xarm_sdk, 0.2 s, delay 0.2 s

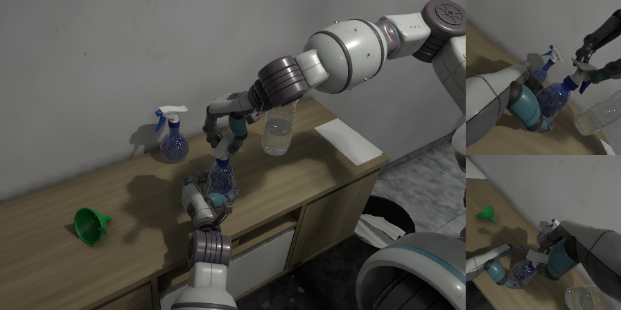R 669 192 211, 1 0 -100, 94 34 1, 26, tips 21 34 153, 34 79 155, 9 81 155. L 667 203 70, 41 -86 -31, -90 -43 0, 74, tips 22 -9 154, 30 -100 155, 6 -107 155. Camera 30 639 889, 59 -44 -68, -54 -84 7
right.set_servo_cartesian([669.3, 191.8, 210.6, 179.6, 0.0, 109.7])
right.set_gripper_position(183)
right.move_thumb(21.4, 33.9, 152.9)
right.move_index(33.9, 79.0, 154.8)
right.move_middle(8.9, 81.0, 154.6)
left.set_servo_cartesian([666.7, 203.2, 70.5, 179.7, -72.2, -64.3])
left.set_gripper_position(531)
left.move_thumb(21.5, -8.9, 153.5)
left.move_index(29.9, -100.5, 154.6)
left.move_middle(6.5, -106.9, 155.0)

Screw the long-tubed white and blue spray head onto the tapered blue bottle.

right.set_servo_cartesian([670.0, 193.0, 210.0, 180.0, 0.1, 77.9])
right.set_gripper_position(46)
right.move_thumb(23.3, 51.2, 148.8)
right.move_index(32.6, 70.9, 152.4)
right.move_middle(8.6, 69.8, 151.4)
left.set_servo_cartesian([667.0, 203.2, 69.9, 179.7, -72.2, -64.3])
left.set_gripper_position(423)
left.move_thumb(21.1, -24.2, 153.2)
left.move_index(29.1, -91.3, 153.5)
left.move_middle(6.8, -102.0, 154.6)
